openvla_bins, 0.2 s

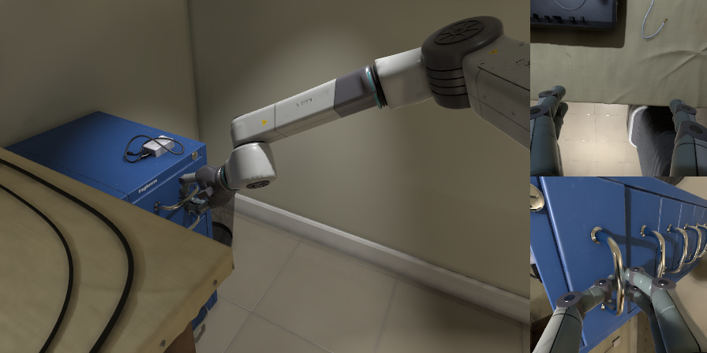R -185 51 818, -70 29 65, 52 83 19, 0, tips 0 -5 143, 12 3 145, -12 3 146. L -338 278 -38, -2 84 54, 49 -47 74, 126, tips 0 75 145, 12 -74 147, -12 -74 147. Camera 1043, 3 -84 -55

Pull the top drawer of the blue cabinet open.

131 129 126 128 128 128 0 128 128 128 128 128 128 128 128 128 128 128 128 128 128 128 255 128 128 128 128 128 128 128 128 128
